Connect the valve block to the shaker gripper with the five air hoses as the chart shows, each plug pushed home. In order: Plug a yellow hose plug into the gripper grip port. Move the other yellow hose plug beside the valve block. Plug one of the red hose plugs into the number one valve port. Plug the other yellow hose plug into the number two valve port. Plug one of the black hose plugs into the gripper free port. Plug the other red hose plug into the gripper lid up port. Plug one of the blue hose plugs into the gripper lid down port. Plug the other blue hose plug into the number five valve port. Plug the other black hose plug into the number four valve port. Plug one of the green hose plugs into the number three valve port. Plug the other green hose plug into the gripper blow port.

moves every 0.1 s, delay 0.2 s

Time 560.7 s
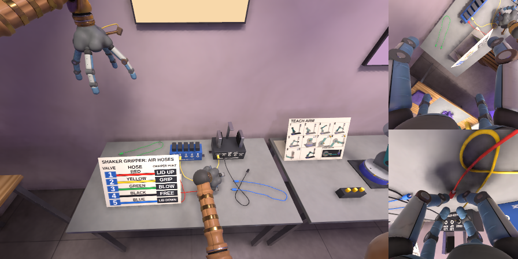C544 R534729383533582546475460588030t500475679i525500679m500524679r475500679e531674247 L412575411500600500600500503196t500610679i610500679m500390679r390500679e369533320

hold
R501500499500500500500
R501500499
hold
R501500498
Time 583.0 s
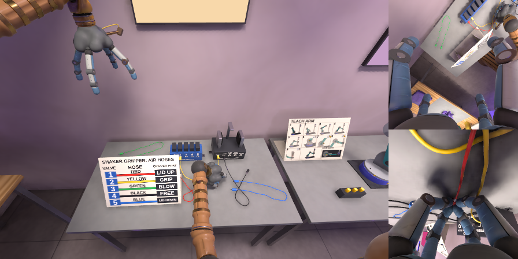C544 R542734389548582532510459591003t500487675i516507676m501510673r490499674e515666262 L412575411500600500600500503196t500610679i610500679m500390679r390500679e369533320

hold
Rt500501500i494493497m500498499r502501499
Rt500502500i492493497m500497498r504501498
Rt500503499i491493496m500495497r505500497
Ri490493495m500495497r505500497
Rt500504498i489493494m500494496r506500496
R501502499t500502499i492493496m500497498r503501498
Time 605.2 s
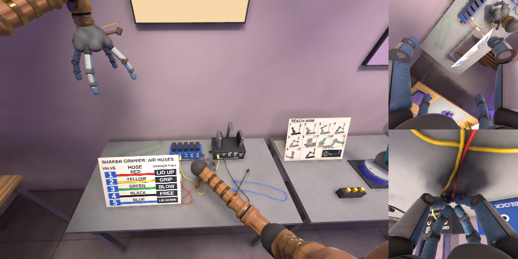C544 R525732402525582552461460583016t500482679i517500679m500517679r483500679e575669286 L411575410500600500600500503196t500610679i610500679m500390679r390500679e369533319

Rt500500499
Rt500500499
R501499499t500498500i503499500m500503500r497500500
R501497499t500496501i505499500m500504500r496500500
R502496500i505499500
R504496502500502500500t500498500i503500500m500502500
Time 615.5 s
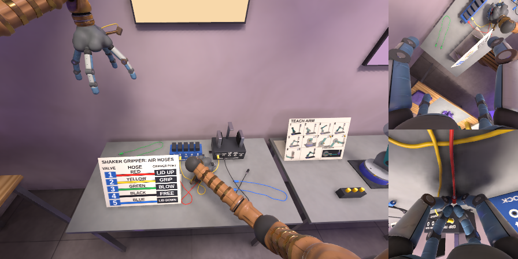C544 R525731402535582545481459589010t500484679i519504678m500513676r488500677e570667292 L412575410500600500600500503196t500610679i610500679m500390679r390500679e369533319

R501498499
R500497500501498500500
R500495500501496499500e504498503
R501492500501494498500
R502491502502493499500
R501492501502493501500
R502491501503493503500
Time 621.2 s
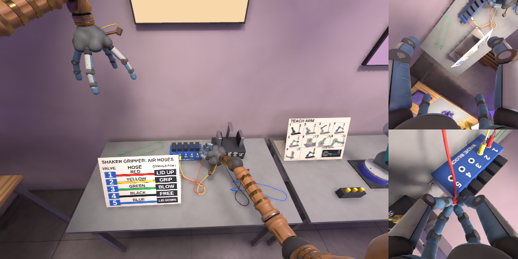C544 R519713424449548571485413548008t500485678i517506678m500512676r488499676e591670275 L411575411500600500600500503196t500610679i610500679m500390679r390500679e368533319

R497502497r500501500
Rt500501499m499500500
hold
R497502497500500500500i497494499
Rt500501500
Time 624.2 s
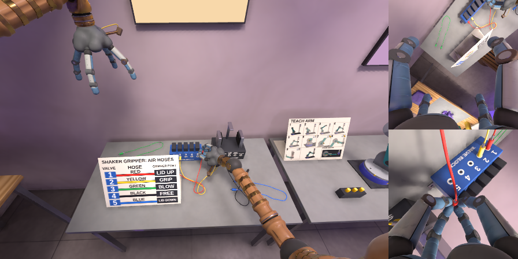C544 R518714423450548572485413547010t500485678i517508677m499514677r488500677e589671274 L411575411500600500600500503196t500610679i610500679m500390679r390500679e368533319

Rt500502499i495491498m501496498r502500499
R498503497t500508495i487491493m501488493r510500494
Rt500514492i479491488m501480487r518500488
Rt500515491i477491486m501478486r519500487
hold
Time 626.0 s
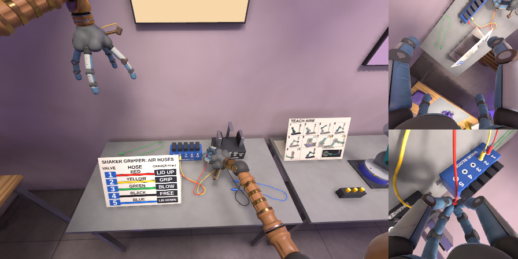C544 R526711415452550572479414547005t500485678i515508676m499510675r493499674e589673265 L411575410500600500600500503196t500610679i610500679m500390679r390500679e368533319

R530503495500499496500
R529503496500499496500t499515491i484490490m501486491r512502492
R528503496500498496500t499511493i488490493m501490494r508502495
R528503496500498496500t499512493
R530505498501499496500t499512493
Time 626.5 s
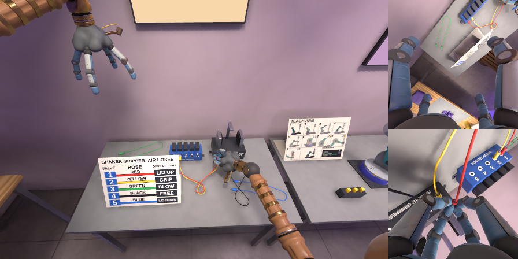C544 R542713412454553571471416545005t500485678i515508676m499509675r493498674e597671260 L411575411500600500600500503196t500610679i610500679m500390679r390500679e368533319

R531507499501499496500t499512493i487490493
R530508501500498496500
R528510503500498496500
R522513504500499496500
R515515504501499496500
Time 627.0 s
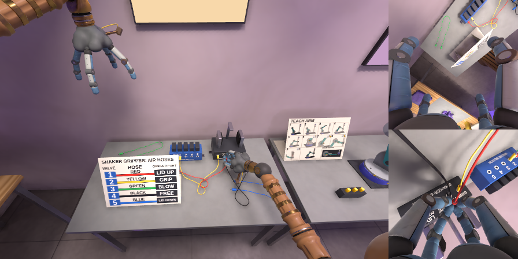C544 R558717412456556570463418543005t500485678i515508677m499509675r493498674e608667260 L411575411500600500600500503196t500610679i610500679m500390679r390500679e368533319

R509515503
R504513502
R501507500
R501502499
hold
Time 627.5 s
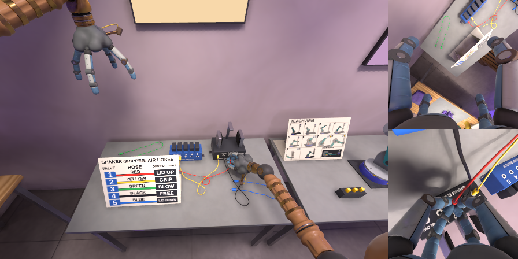C544 R564725415458558570459419542005t500485678i515508677m499509675r493498674e612664264 L411575411500600500600500503196t500610679i610500679m500390679r390500679e368533319

R500499499
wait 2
Rt499513493i487489493
R499499498
hold
Rt499513493
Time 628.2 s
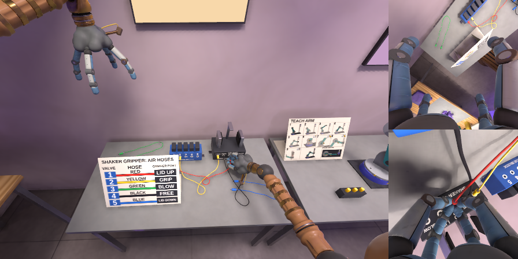C544 R564726415458558570459419542005t500484678i515507677m499509675r493498674e611664264 L411575411500600500600500503196t500610679i610500679m500390679r390500679e368533319

R500499499t499513492
Rt499513492
R501499500501501500500t499513492
R502499501502503501500t499513493
R502499501503505501500t499513493
R503498501503505500500t499513493
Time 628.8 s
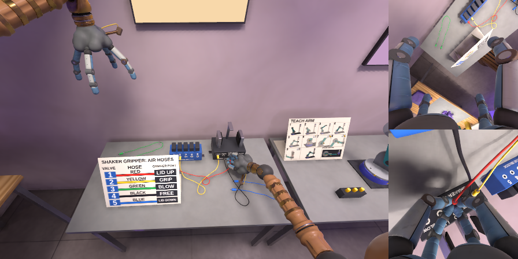C544 R564725415458557570460419542005t500485678i515507677m500509675r493498674e611665264 L411575411500600500600500503196t500610679i610500679m500390679r390500679e368533319

R502498500503505500500t499513492
R502498501503505500500t499513492i487489493
R501498501503504500500t499513492
Rt498513492
Rt498513492
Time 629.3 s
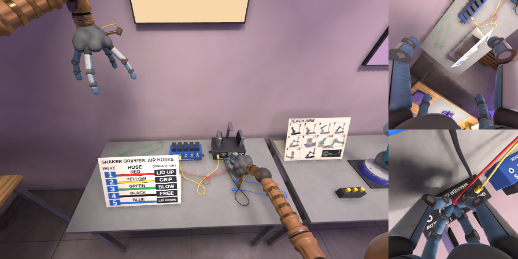C544 R565725416464553577464416541005t500485678i515507677m500509675r493498674e604669260 L411575411500600500600500503196t500610679i610500679m500390679r390500679e368533319

Rt498513492
Rt498513492
Rt498513493
Rt498513493
Rt498513492
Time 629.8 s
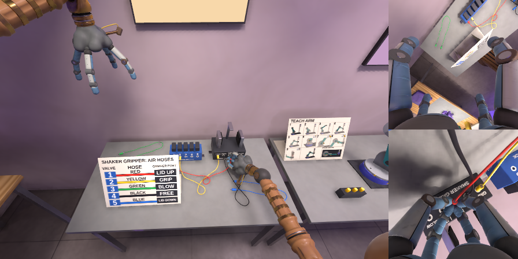C544 R565725417466552578465416541005t500485678i516507677m500509675r493498674e602669259 L411575411500600500600500503196t500610679i610500679m500390679r390500679e368533319

R500499500t498513492
Rt498513492i488489493
R500499501t498513492
R500499501t498513492
R500499501t498513492
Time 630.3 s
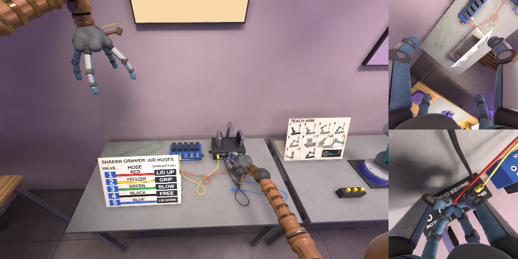C544 R565725417466552578465416541005t500485678i516507677m500509675r493498674e602669259 L411575411500600500600500503196t500610679i610500679m500390679r390500679e368533319

Rt498513492
R500499500t498513492
R500499501t498513492
R500499499t498514492i486489492m500489493r509502494
Rt498515491i483489490m500487491r512502492
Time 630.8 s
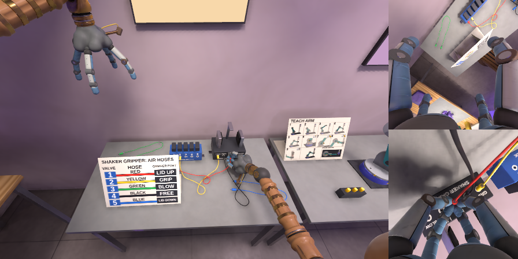C544 R565725418466552578465416541005t500485678i516507677m500509674r493498674e603669261 L411575411500600500600500503196t500610679i610500679m500390679r390500679e368533319

Rt498515491
Rt498515490
Rt498515491
Rt498515491
Rt498514491i484489491m500488492r510502493
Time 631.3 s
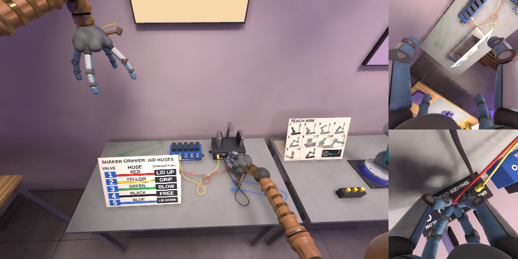C544 R565725418466552578465416541004t500485678i516507677m500509674r494498673e603669260 L411575411500600500600500503196t500610679i610500679m500390679r390500679e368533319

Rt498515491i483490490m500487491r512502492
R501499500t498516490i482490489m500486490
R501499501t498516490i481490489r513502491
R501499501t498517489i480490488m500484489r514502490
R501499502t498520487i477490485m500481486r517502487
R501500502t498522486i474490483m500478484r520502485
R501500502t498523485i472490481m499477482r521502484
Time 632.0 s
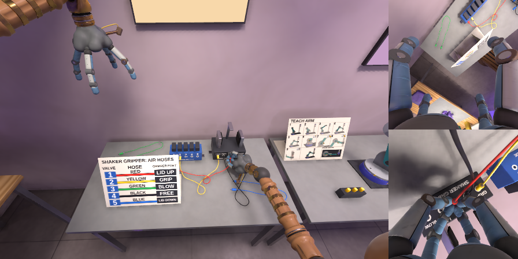C544 R565724418465552578465416541004t500485677i516507677m501509674r494498673e603669261 L411575411500600500600500503196t500610679i610500679m500390679r390500679e368533320

Rt498522485m500477483
R501501501t498522486i473490482
Rt498522486
Rt498522485
Rt498522485
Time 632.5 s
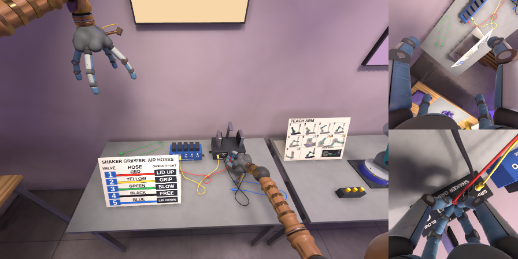C544 R565724419465552578465416541004t500485677i515507677m500509674r495498672e603669262 L411575411500600500600500503196t500610679i610500679m500390679r390500679e368533320

Rt498522485
Rt498522485
R501501502t498522486
Rt498522486
R502501502t498522486
R502501503t498522485
R502501504t498522485
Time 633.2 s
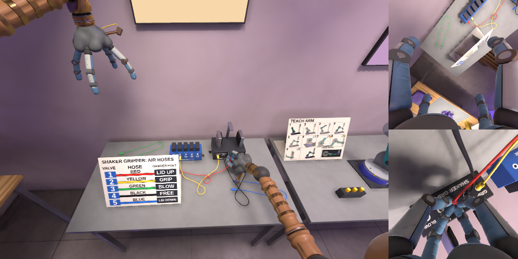C544 R565724420465552578465416540004t500485677i515507677m501509674r495498672e603669263 L411575411500600500600500503196t500610679i610500679m500390679r390500679e368533320

Rt498522485i473491482
Rt498522485
Rt498522486
Rt498522486
Rt498522486
Rt498522485
Rt498522485
R501501503t498525483i470491479m499474480r523502482
Rt498525483i469491478m499473479r524502481
R501501503t498525482
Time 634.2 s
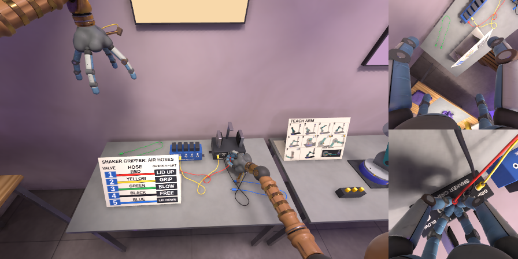C544 R565724420465552578465416541004t500485677i515507677m501508674r495498672e604668263 L411575411500600500600500503196t500610679i610500679m500390679r390500679e369533320

R501500503t498525483
R500500503t497525483
R500500503t498525482
Rt498525482
Rt498525483
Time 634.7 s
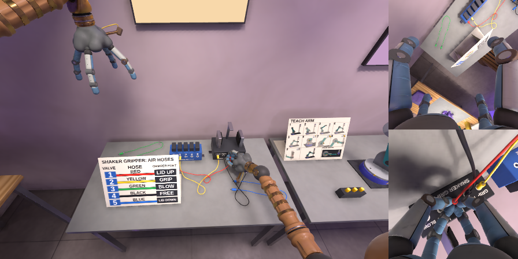C544 R565724421465552578465416541003t500486677i515507676m501508674r495498672e604668264 L411575411500600500600500503196t500610679i610500679m500390679r390500679e368533320

Rt498525483
Rt498525483
Rt498525483
Rt498525483
Rt497525483
R500500502t497525483
R501500500t497525483
R501499499t497525483
R501499498t497525483
R501498497t497525483
R501498496t497522485i474491482m499476482r521502484
Rt497519488i479491487m500481487r516502488
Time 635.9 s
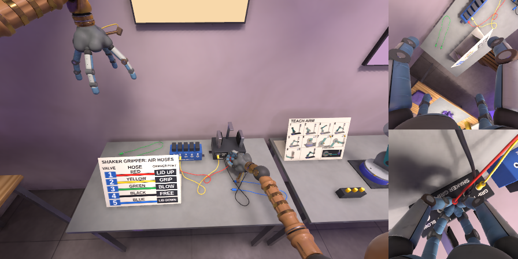C544 R565724420466552578465416541003t500486677i515507676m501508674r495498672e603669263 L411575411500600500600500503196t500610679i610500679m500390679r390500679e368533319

Rt497522485i475491483m500478483r519502485
Rt497525483i472491480m500474480r523502482
Rt497526482i470491479m499473479r524502480
Rt497526482
Rt497525483
R501498496t497524484i471493480m500474480r523502482
Rt499512493i486496492m500487491r512501492
Rt500500499i501500500m500500501r500501500
R502497494t500499500m500501500r499500500
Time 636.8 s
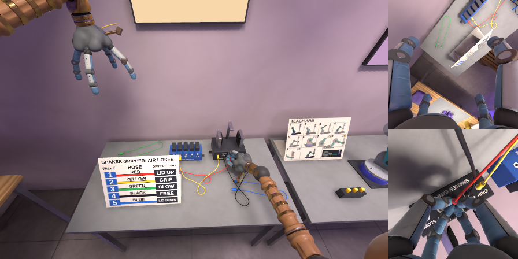C544 R565724419466552578465416541003t500485677i514508676m500508674r496498672e603669262 L411575410500600500600500503196t500610679i610500679m500390679r390500679e368532319

R502496492t500497500i503497500m500505501r493501501
R502496493t500496500i503496500m500508502r489501503
R502497495i504496501m500509503r488502504
R502497495t500497501i503495501m500507503r491501504
R502496495i502496501m500505502r494501503
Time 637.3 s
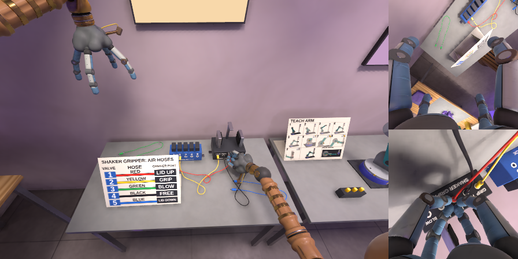C544 R566722418466552578465416541013t500481678i518506677m500513675r489498674e603669260 L411575410500600500600500503196t500610679i610500679m500390679r390500679e368533319

R502495495
R502496495i501499501
R503496495
R503496495
R503496496
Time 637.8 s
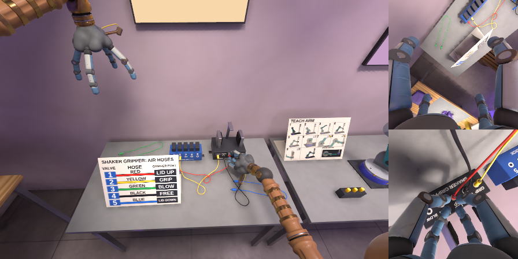C544 R567721415466552578465416541023t500478679i522501679m500521678r479500678e603670257 L411575411500600500600500503196t500610679i610500679m500390679r390500679e368533319

R502496496
R502496496
R503495496
R502495495
R502496495
